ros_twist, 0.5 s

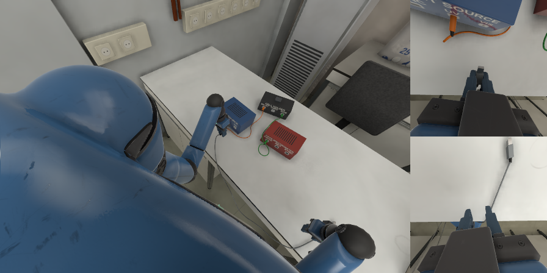R 359 -253 82, 12 0 -99, 0 -100 0, 31. L 497 291 83, 10 -22 -97, -13 -97 21, 14. Base. Head 42 58. Camera 80 46 794, 40 36 -84, 67 -74 0

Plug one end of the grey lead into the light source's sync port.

right_twist: {linear: {x: -0.002, y: -0.003, z: -0.001}, angular: {x: -0.01, y: 0.00, z: 0.00}}
right_gripper: {position: 0.031}
left_twist: {linear: {x: 0.113, y: 0.193, z: -0.039}, angular: {x: 0.36, y: 0.18, z: -0.05}}
left_gripper: {position: 0.000}
cmd_vel: {linear: {x: 0.000, y: 0.000}, angular: {z: 0.000}}
head: {pan: 0.00, tilt: 0.00}
